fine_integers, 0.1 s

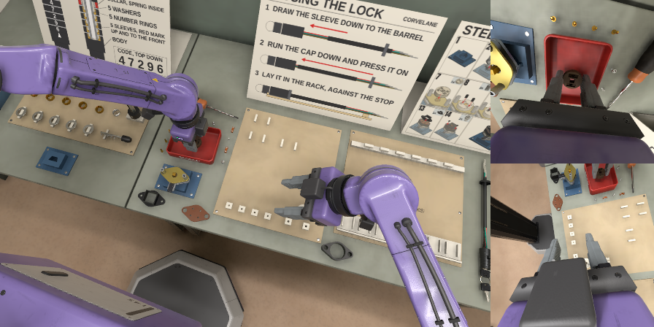R 399 -237 176, -5 64 -77, 100 7 0, 51. L 508 38 35, 0 0 -100, 100 7 0, 35. Base. Camera 218 -217 787, 34 13 -93, 34 -94 0
39891,-23716,17629,-17412,-18751,-6340,5097,50836,3820,3526,21415,22972,-66,3525,0,0,0

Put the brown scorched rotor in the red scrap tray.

39852,-23698,17652,-17408,-18751,-6346,5097,50825,3805,2009,21382,22941,-46,15,10,6,3
